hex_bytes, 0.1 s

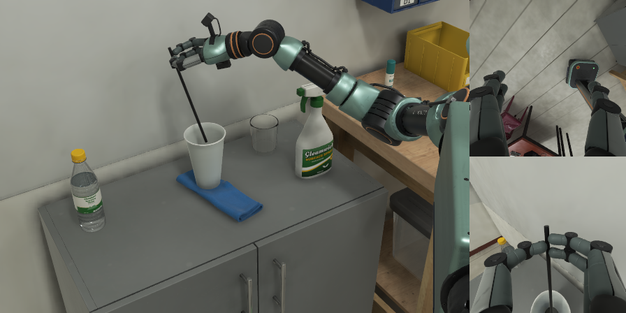R -164 617 1298, -93 29 24, 25 0 97, 1, tips 0 -10 129, 12 9 130, -12 9 130. L -145 519 150, 0 100 0, 26 0 97, 126, tips 0 75 145, 12 -74 147, -12 -74 147. Camera 979, -2 57 82, 100 3 0

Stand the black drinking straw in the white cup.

72180782E800800800FFF800800800800800800800800800800800800800800800000800800800800800800800800800
